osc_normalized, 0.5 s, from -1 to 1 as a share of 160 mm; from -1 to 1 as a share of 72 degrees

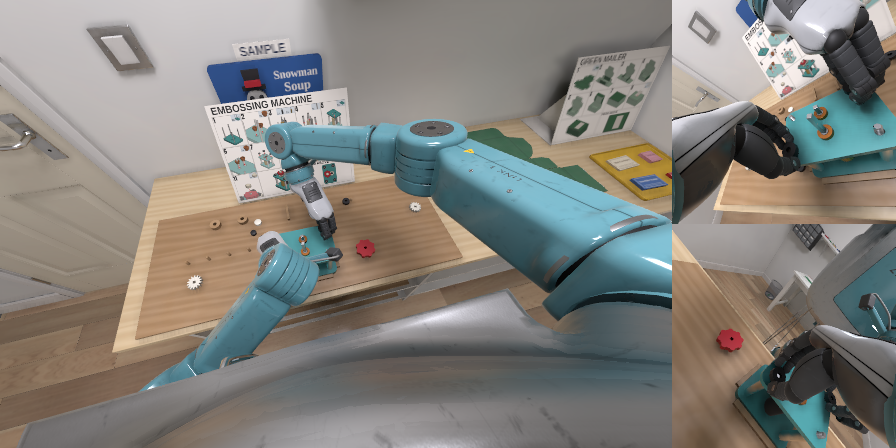R 412 -58 135, -5 -1 -100, -97 -24 5, 24, tips 15 27 124, 24 67 125, 6 66 125. L 343 55 134, 5 2 -100, -91 -41 -5, 23, tips 15 -28 125, 24 -66 126, 6 -66 126. Base. Camera 112 -17 624, 52 -13 -85, -24 -97 0

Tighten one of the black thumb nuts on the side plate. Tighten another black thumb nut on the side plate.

[-0.006, -0.002, -0.002, 0.000, 0.000, -0.232, 0.92, 0.012, 0.120, -0.037, -0.006, -0.059, -0.013, 0.000, -0.064, -0.017, -0.003, -0.001, 0.001, 0.000, -0.001, -0.236, 0.94, 0.018, -0.147, -0.054, -0.013, 0.074, -0.023, 0.000, 0.072, -0.029, 0.000, 0.000, 0.000]
